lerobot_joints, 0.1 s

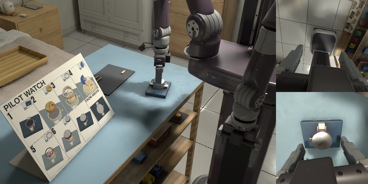R joints 111 27 40 119 -2 -6 135, -26 -413 85, 0 0 -100, 90 43 0, 94. L joints -23 19 38 108 0 15 23, 342 69 141, 0 0 -100, 0 -100 0, 94. Torso joints 828. Base. Camera 1075 197 827, -69 -46 -56, -55 83 0
{"right_j1.pos": 111.3, "right_j2.pos": 26.9, "right_j3.pos": 40.3, "right_j4.pos": 118.8, "right_j5.pos": -2.2, "right_j6.pos": -6.2, "right_j7.pos": 135.2, "right_grip.pos": 100, "left_j1.pos": -22.7, "left_j2.pos": 19.2, "left_j3.pos": 38.0, "left_j4.pos": 108.2, "left_j5.pos": 0.0, "left_j6.pos": 14.5, "left_j7.pos": 22.8, "left_grip.pos": 100, "t1.pos": 827.6, "forward.pos": 0.0, "left.pos": 0.0, "turn_left.pos": 0.0}

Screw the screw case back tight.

{"right_j1.pos": 111.0, "right_j2.pos": 19.3, "right_j3.pos": 37.3, "right_j4.pos": 126.2, "right_j5.pos": -4.2, "right_j6.pos": -2.9, "right_j7.pos": 137.3, "right_grip.pos": 100, "left_j1.pos": -22.7, "left_j2.pos": 19.2, "left_j3.pos": 38.0, "left_j4.pos": 108.2, "left_j5.pos": 0.1, "left_j6.pos": 14.5, "left_j7.pos": 22.6, "left_grip.pos": 100, "t1.pos": 827.5, "forward.pos": 0.0, "left.pos": 0.0, "turn_left.pos": 0.0}
